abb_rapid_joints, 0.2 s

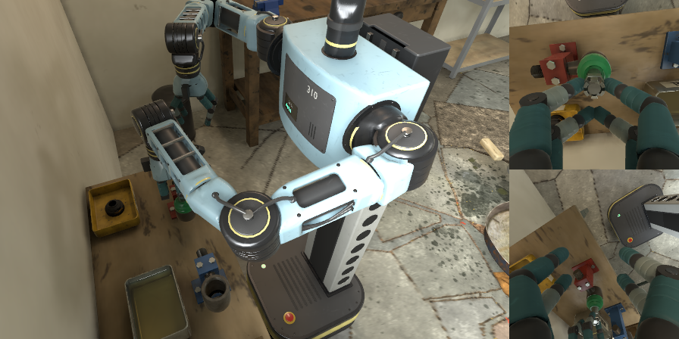R joints 88 78 -76 143 -81 97 95, 309 -238 226, 0 1 -100, -87 50 1, 56, tips 19 -36 131, 19 36 131, -19 37 131, -19 -36 131. L joints 78 5 -80 85 -103 98 162, 429 -60 156, -1 0 -100, 12 99 0, 18, tips 19 17 130, 19 -17 130, -19 -5 126, -19 6 126. Torso joints 731. Base. Camera 457 494 778, -28 -63 -72, -91 41 0
T_ROB_R: MoveAbsJ [87.7,78.1,-76.0,142.5,-80.7,97.3,94.7], vmax, fine, tool0;
T_ROB_R: g_MoveTo 55.7;
T_ROB_R: Set_thumb [18.7,-36.1,131.4];
T_ROB_R: Set_index [18.6,35.8,130.6];
T_ROB_R: Set_middle [-18.6,36.6,131.0];
T_ROB_R: Set_ring [-18.6,-36.2,131.1];
T_ROB_L: MoveAbsJ [77.5,4.9,-80.2,85.3,-103.1,97.6,161.8], vmax, fine, tool0;
T_ROB_L: g_MoveTo 17.6;
T_ROB_L: Set_thumb [18.9,16.8,130.0];
T_ROB_L: Set_index [18.6,-16.9,130.3];
T_ROB_L: Set_middle [-18.6,-5.0,126.3];
T_ROB_L: Set_ring [-18.6,5.6,126.1];
Set_torso [731.2];
Set_base [0.0,0.0,0.0];

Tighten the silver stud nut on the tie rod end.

T_ROB_R: g_MoveTo 56.0;
T_ROB_R: Set_thumb [18.7,-36.0,131.4];
T_ROB_R: Set_index [18.6,36.2,130.6];
T_ROB_R: Set_middle [-18.6,36.2,130.9];
T_ROB_R: Set_ring [-18.6,-35.9,131.1];
T_ROB_L: MoveAbsJ [78.1,4.3,-80.8,84.8,-102.5,97.3,151.9], vmax, fine, tool0;
T_ROB_L: g_MoveTo 2.0;
T_ROB_L: Set_thumb [18.8,-1.8,121.9];
T_ROB_L: Set_index [18.6,12.0,115.3];
T_ROB_L: Set_middle [-18.6,10.6,117.2];
T_ROB_L: Set_ring [-18.6,-9.0,117.6];
